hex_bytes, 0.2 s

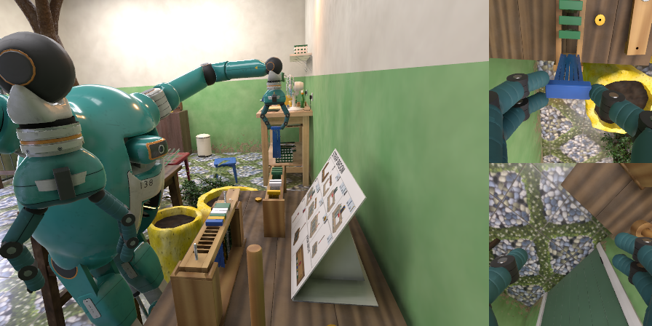R -219 210 316, 0 100 0, 81 0 59, 84, tips 0 -51 145, 12 50 147, -12 50 147. L 119 188 1191, 1 100 -1, -99 1 15, 38, tips 0 26 145, 12 -28 147, -12 -29 146. Base. Camera 504, -2 28 96, 100 6 0

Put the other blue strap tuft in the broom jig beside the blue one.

8008008008008008005558008008008008008008008008009E386676C800800800D0D800800800800800800800800800800800800
